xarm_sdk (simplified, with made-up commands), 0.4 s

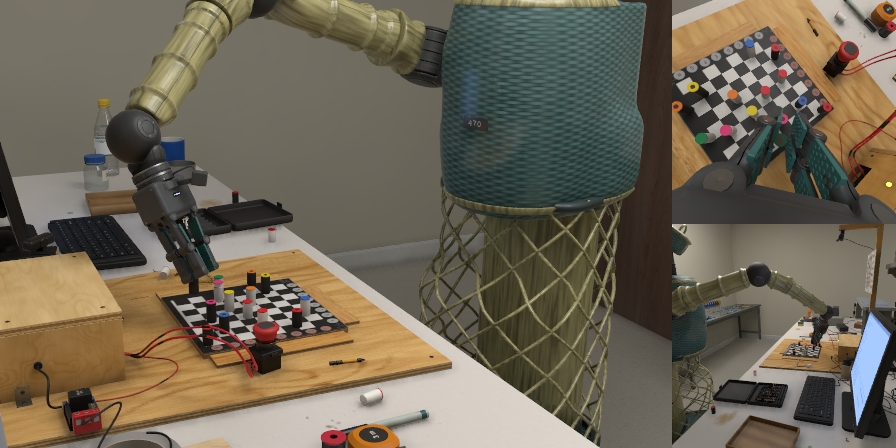R 930 -51 101, -13 48 -87, 97 26 0, 16. Camera 1755 967 562, -72 -63 -29, -66 75 1
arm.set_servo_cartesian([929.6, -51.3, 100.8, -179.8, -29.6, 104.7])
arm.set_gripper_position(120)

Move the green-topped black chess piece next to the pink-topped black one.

arm.set_servo_cartesian([928.8, -49.2, 67.1, -179.7, -29.5, 104.7])
arm.set_gripper_position(84)
